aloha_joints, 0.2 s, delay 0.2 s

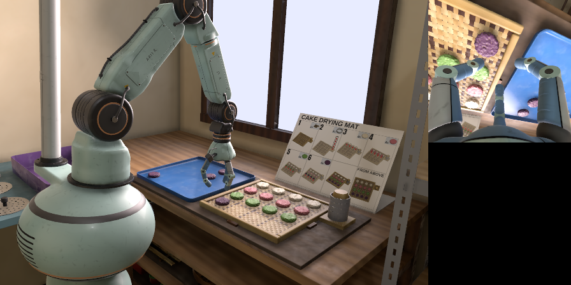R joints 3 32 123 0 21 -83, 397 -20 881, 0 0 -100, 17 99 0, 60, tips 0 -38 146, 33 19 147, -33 19 146. Torso joints 315. Base. Camera -440 -858 1349, 67 70 -26, 73 -69 2
[0.047, 0.552, 2.150, 0.004, 0.361, -1.449, 0.42, 0.000, -0.038, 0.146, 0.033, 0.019, 0.147, -0.033, 0.019, 0.146, 0.315, 0.000, 0.000, 0.000]

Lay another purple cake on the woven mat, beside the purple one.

[-0.132, 0.631, 1.944, -0.020, 0.489, -1.249, 0.42, 0.000, -0.039, 0.146, 0.033, 0.019, 0.147, -0.033, 0.019, 0.146, 0.315, 0.000, 0.000, 0.000]
